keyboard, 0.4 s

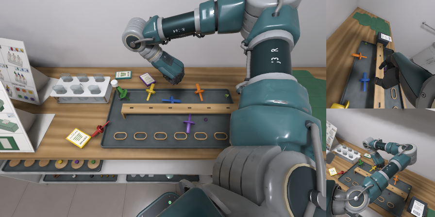R 39 405 435, 7 98 19, 95 0 -31, 16, tips 15 25 124, 15 69 126, 7 44 74, -10 40 66, -21 39 59. Base. Head -34 54. Camera 1478, 0 82 58, 100 0 0

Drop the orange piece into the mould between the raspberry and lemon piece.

> d11 f6 s4 i1 e13 l1 thumb 0 -1 0
